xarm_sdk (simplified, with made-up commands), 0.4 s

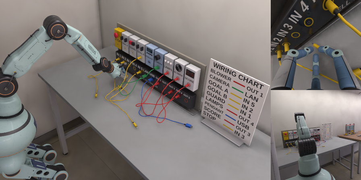R 662 1 41, 73 20 -66, -54 -41 -73, 16, tips 0 -16 146, 14 8 147, -14 8 147. Base. Camera -138 -1333 1044, 45 67 -59, 83 -56 -1
arm.set_servo_cartesian([662.2, 0.8, 41.4, -132.0, -11.1, -64.7])
arm.set_gripper_position(96)
arm.move_thumb(0.0, -16.0, 146.5)
arm.move_index(14.2, 7.7, 147.0)
arm.move_middle(-13.9, 8.0, 146.7)
base.move(0.0, 0.0, 0.0)

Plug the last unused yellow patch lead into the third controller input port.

arm.set_servo_cartesian([660.8, -4.4, 35.1, -127.9, -13.9, -65.6])
arm.set_gripper_position(95)
arm.move_index(14.3, 7.7, 147.0)
arm.move_middle(-13.7, 7.7, 146.8)
base.move(0.1, 0.0, 0.0)
